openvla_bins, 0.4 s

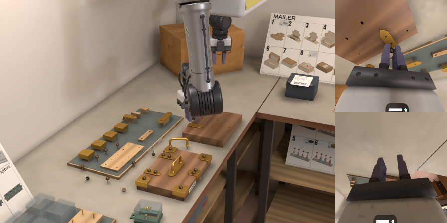R 220 -221 2100, 1 91 42, 100 -3 4, 30. L 87 18 1792, 0 90 43, -94 15 -31, 11. Base. Camera 1648, -1 -90 -43

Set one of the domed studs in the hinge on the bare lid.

128 128 128 128 128 128 81 128 135 131 128 128 128 19 128 128 128
